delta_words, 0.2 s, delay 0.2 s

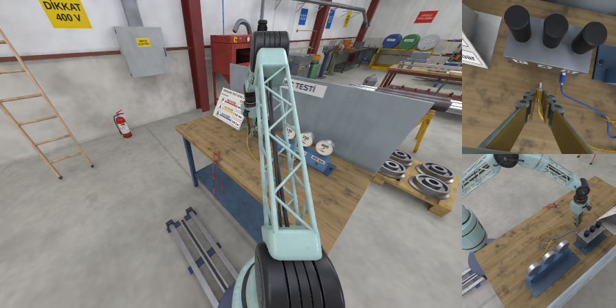R 155 636 1067, 8 99 7, 70 0 -72, 15. Base. Camera 716, 0 62 78, 100 0 0

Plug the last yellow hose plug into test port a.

R right 20 down 11 away 16 cw 3 tipright 1 close 7 B500500500
